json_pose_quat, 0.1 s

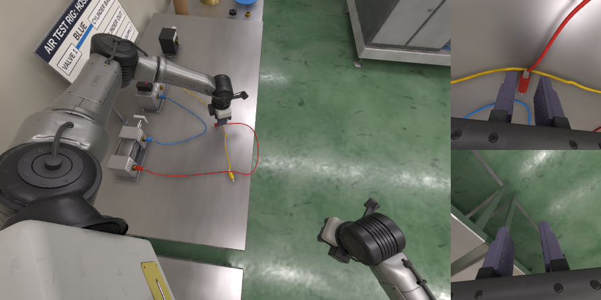R 440 -64 177, 5 2 -100, 43 -90 0, 34. L 440 484 42, -4 1 -100, -25 -97 0, 26. Base. Head 58 64. Camera 193 52 769, 23 37 -90, 85 -53 0
{"right": {"position": [0.440, -0.064, 0.177], "rotation": [0.004, -0.975, -0.220, -0.026], "gripper": 0.034}, "left": {"position": [0.440, 0.484, 0.042], "rotation": [0.002, -0.992, 0.127, 0.021], "gripper": 0.026}, "base": [0.000, 0.000, 0.000], "head": [1.013, 1.116]}

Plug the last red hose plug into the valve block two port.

{"right": {"position": [0.441, -0.063, 0.177]}, "left": {"position": [0.440, 0.485, 0.020], "rotation": [0.003, -0.992, 0.123, 0.017], "gripper": 0.019}, "head": [1.011, 1.116]}
